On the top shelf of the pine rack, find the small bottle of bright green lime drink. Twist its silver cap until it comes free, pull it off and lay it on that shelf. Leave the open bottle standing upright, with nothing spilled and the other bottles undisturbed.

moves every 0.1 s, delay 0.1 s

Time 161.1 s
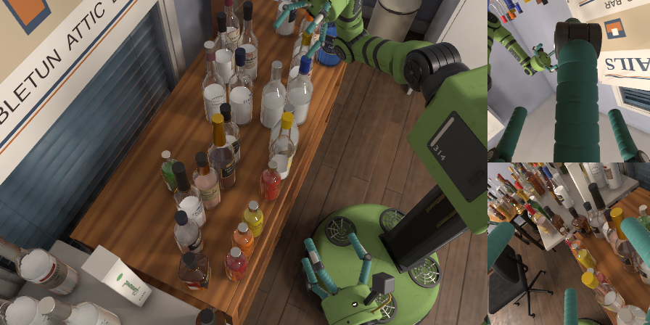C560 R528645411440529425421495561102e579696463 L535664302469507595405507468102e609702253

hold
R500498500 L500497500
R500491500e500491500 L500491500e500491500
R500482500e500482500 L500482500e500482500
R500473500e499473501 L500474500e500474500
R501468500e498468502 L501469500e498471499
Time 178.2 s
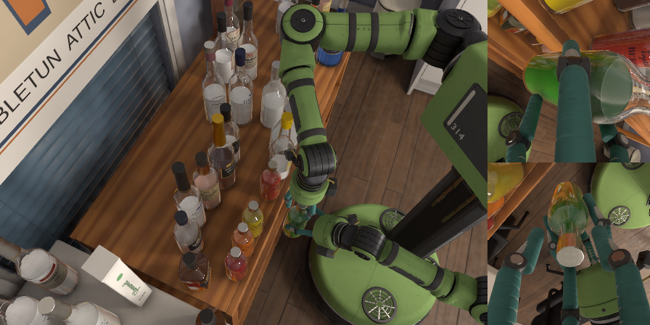C560 R537721346500600500564500577052e530639411 L539748344443568546447427543065e634710286

R501499500500523500500
hold
hold
hold
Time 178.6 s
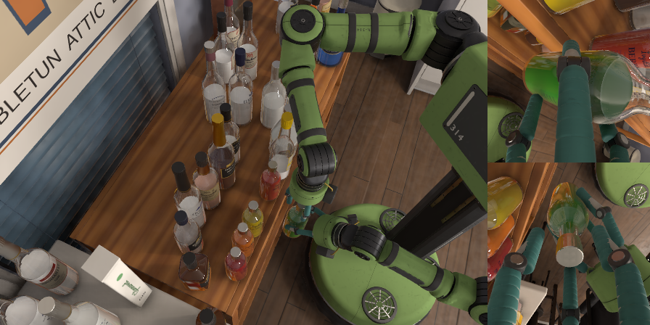C560 R537720345500600500582500557052e530640411 L539747344443568546447427543065e634711286

R500500500500500500500
R500500500500500500460
R500500500500500500460
R500500500500500500460
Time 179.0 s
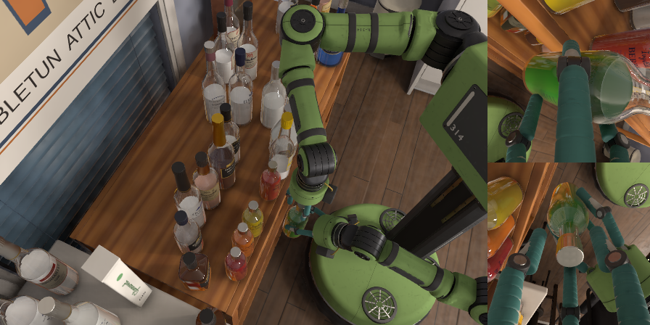C560 R537720345500600500582500557040e530640411 L539747344443568546447427543065e634711286

R500500500500500500471
hold
hold
R500499500500489500500
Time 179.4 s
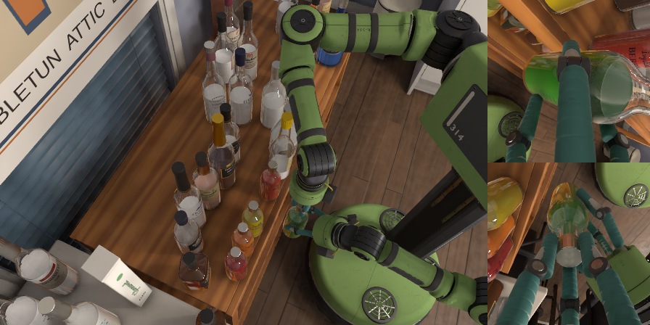C560 R537721346500600500582500557025e530640411 L539748344444569546447427543065e633711286

R501499500500468500500
R501499500500449500500e499494498
R501499500500438500500
R501499499500435500500
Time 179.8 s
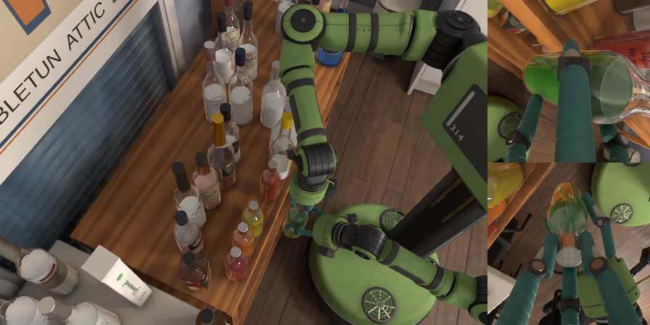C560 R537720346500600500555500584025e530639411 L539748344443569545447427543065e634711287

R500499499500435500500
R500499499499435500500
R500499500499436500500e500495501
R500499500499436499500
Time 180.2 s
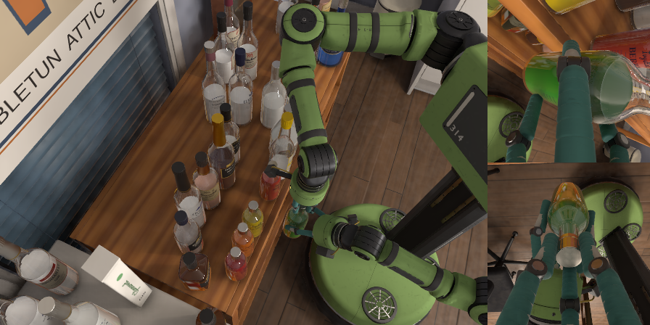C560 R537720345500600501479499598025e530638410 L539747344444569546447428544065e634711286

R500499500499436499500
R501499500499435499500
R501499500499435499500e500495501 L500499500501500501500
R501499500499436499500 Le502502500
